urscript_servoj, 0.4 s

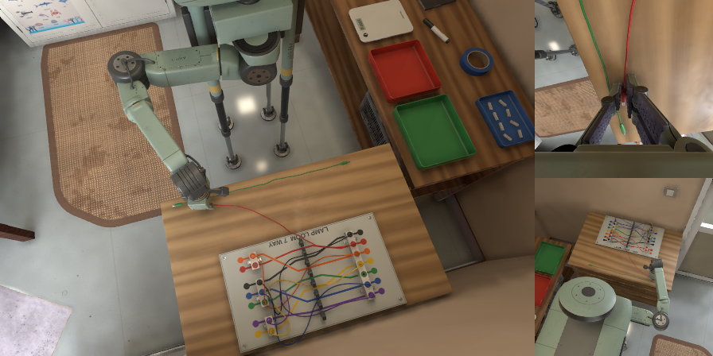R joints 99 95 -87 121 -84 89 -55, 551 -258 18, 0 0 -100, 97 -23 0, 8. Torso joints 590. Base. Camera 851 -136 1038, -31 8 -95, 26 96 0
servoj([1.7302, 1.6660, -1.5268, 2.1082, -1.4642, 1.5590, -0.9578])
rq_move(239)
set_torso([0.590])
set_base([0.000, 0.000, 0.0000])

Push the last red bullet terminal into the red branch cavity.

servoj([1.7480, 1.6980, -1.3960, 2.0695, -1.3049, 1.6117, -0.9772])
rq_move(255)
